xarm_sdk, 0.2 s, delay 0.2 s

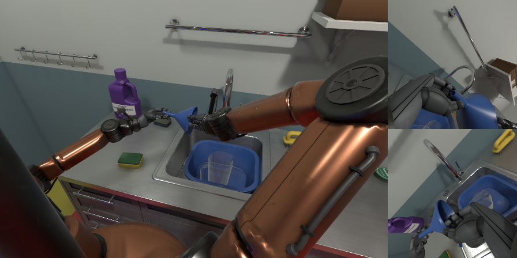R 507 -8 1180, 34 92 -19, 66 -38 -64, 1, tips 13 30 104, 18 45 105, 3 44 106, -11 48 102. L 553 105 1149, 1 -98 18, -100 0 1, 8, tips 12 -26 105, 17 -49 105, 3 -45 105, -11 -42 102. Camera -73 -175 1567, 78 21 -58, 27 -96 1
right.set_servo_cartesian([507.4, -7.7, 1179.5, -106.5, -47.8, -8.0])
right.set_gripper_position(16)
right.move_thumb(12.9, 30.5, 104.1)
right.move_index(17.8, 45.5, 104.8)
right.move_middle(3.3, 43.6, 105.6)
right.move_ring(-10.7, 48.5, 101.6)
left.set_servo_cartesian([553.3, 104.6, 1149.4, 2.7, -79.7, 87.6])
left.set_gripper_position(88)
left.move_thumb(12.4, -26.1, 104.7)
left.move_index(16.6, -49.2, 105.3)
left.move_middle(2.7, -44.9, 105.3)
left.move_ring(-10.6, -41.7, 101.9)

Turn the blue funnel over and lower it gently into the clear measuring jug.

right.set_servo_cartesian([507.3, -7.6, 1179.5, -106.5, -47.8, -8.0])
right.set_gripper_position(313)
right.move_thumb(12.9, 18.5, 104.0)
right.move_index(17.8, 60.0, 104.7)
right.move_middle(3.0, 61.8, 104.6)
right.move_ring(-10.7, 60.4, 101.6)
left.set_servo_cartesian([553.4, 104.5, 1149.4, 2.6, -79.7, 87.7])
left.set_gripper_position(0)
left.move_thumb(14.9, -40.5, 100.6)
left.move_index(16.9, -37.0, 100.5)
left.move_middle(3.3, -44.0, 105.0)
left.move_ring(-10.6, -42.4, 101.8)
